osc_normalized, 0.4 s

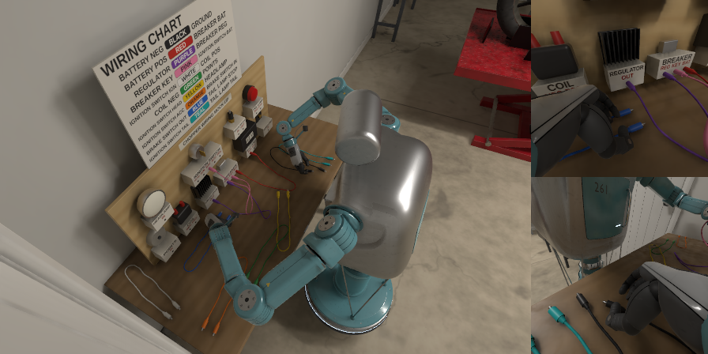R 356 -188 821, -54 -19 -82, -34 94 0, 10, tips 18 29 107, 17 65 107, 6 43 74. L 552 227 830, 0 -58 -82, -100 0 0, 11, tips 18 -29 106, 18 -65 107, 6 -44 74. Base. Camera 15 678 1927, 35 -52 -78, -87 -49 -6

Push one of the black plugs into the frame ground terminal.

[-0.038, -0.018, -0.130, 0.000, 0.000, 0.000, 0.79, 0.000, 0.000, 0.000, 0.000, 0.000, 0.000, 0.000, 0.000, 0.000, 0.000, 0.000, 0.000, 0.000, 0.000, 0.000, 0.79, 0.000, 0.000, 0.000, 0.000, 0.000, 0.000, 0.000, 0.000, 0.000, 0.000, 0.000, 0.000]
